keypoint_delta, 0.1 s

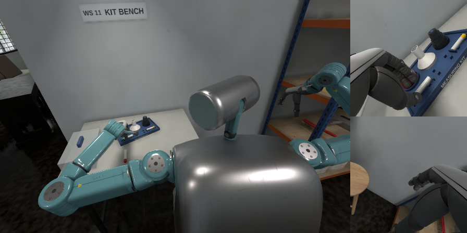R 531 393 662, 0 100 0, -6 0 100, 96, tips 15 -12 123, 21 106 124, 4 106 125. L -300 549 694, -6 95 30, 24 31 -92, 20, tips 15 -29 124, 24 -64 126, 7 -64 125. Base. Camera 616, -2 53 85, 100 4 0

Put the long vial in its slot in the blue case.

L497497495506500491517506485t500500500i500500500m500500500 B500500500
